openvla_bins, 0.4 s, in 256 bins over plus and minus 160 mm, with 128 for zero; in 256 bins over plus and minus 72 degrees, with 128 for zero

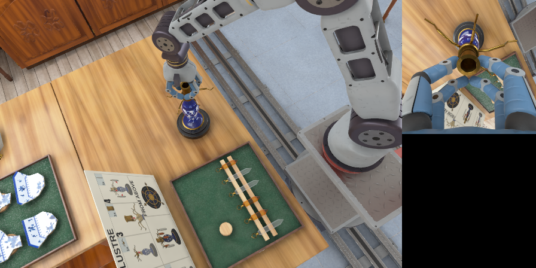R -51 -134 949, 9 44 89, 99 7 -13, 26, tips 19 -21 146, 18 21 147, -18 8 142, -18 -8 142. Base. Camera 1037, -8 -44 -89

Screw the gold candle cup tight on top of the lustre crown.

129 128 128 128 124 121 69 128 127 128 128 129 128 128 138 131 128 119 130 128 128 128
